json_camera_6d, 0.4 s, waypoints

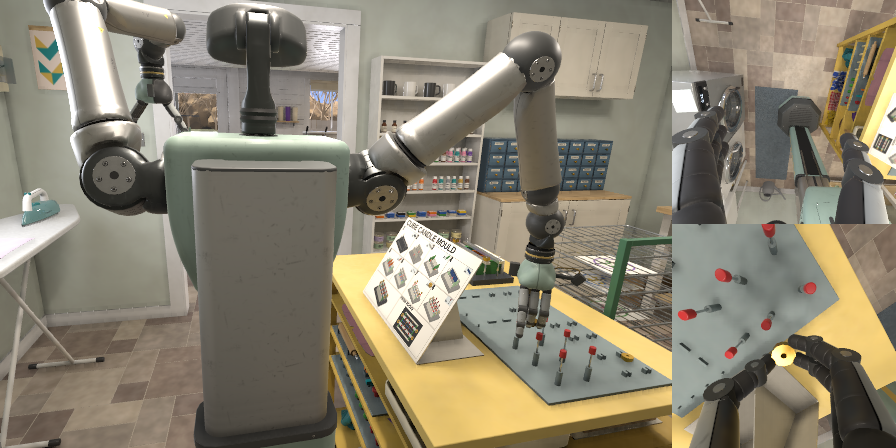R 456 222 947, -3 97 26, -37 23 -90, 17, tips 0 -18 144, 23 14 146, 0 17 146, -23 78 145. L -489 -242 1099, -3 96 26, 97 -4 24, 126, tips 0 76 145, 23 -74 147, 0 -74 147, -23 -74 147. Base. Camera 1432, 3 -96 -26
{"right": {"position": [0.456, 0.222, 0.947], "rotation": [0.930, 0.119, -0.347, -0.366, 0.232, -0.901], "gripper": 0.017, "thumb": [0.000, -0.018, 0.144], "index": [0.023, 0.014, 0.146], "middle": [0.000, 0.017, 0.146], "ring": [-0.023, 0.078, 0.145]}, "left": {"position": [-0.489, -0.242, 1.099], "rotation": [-0.242, -0.264, 0.934, 0.970, -0.037, 0.241], "gripper": 0.126, "thumb": [0.000, 0.076, 0.145], "index": [0.023, -0.074, 0.147], "middle": [0.000, -0.074, 0.147], "ring": [-0.023, -0.074, 0.147]}, "base": [0.000, 0.000, 0.000]}

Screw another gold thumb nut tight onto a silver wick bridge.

{"right": {"position": [0.456, 0.222, 0.946], "rotation": [0.930, 0.119, -0.348, -0.366, 0.231, -0.901], "gripper": 0.002, "thumb": [0.000, -0.013, 0.143], "index": [0.023, 0.011, 0.144], "middle": [0.000, 0.010, 0.144], "ring": [-0.023, 0.078, 0.145]}, "left": {"position": [-0.489, -0.243, 1.099], "rotation": [-0.242, -0.265, 0.933, 0.970, -0.037, 0.241], "gripper": 0.126, "thumb": [0.000, 0.076, 0.145], "index": [0.023, -0.074, 0.147], "middle": [0.000, -0.074, 0.147], "ring": [-0.023, -0.074, 0.147]}, "base": [0.098, -0.011, -0.001]}
